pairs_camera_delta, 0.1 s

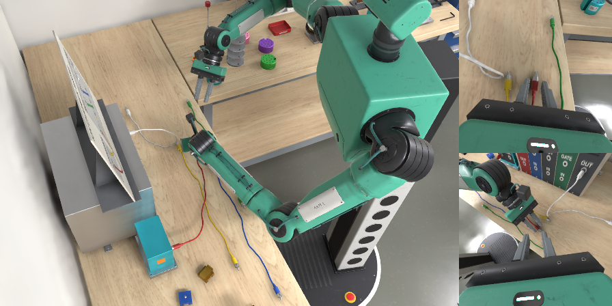R -97 -193 1604, -27 93 25, -92 -33 22, 25. L -129 -41 1683, -21 -5 98, 96 -18 19, 25. Base. Camera 1327, 4 -61 -79

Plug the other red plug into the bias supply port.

R: position x=+0 y=+0 z=+0 | L: position x=+0 y=+3 z=+3 rotation rx=+0.0 ry=-0.1 rz=+0.0 | base forward=+0 left=+0 turn_left=+0.0
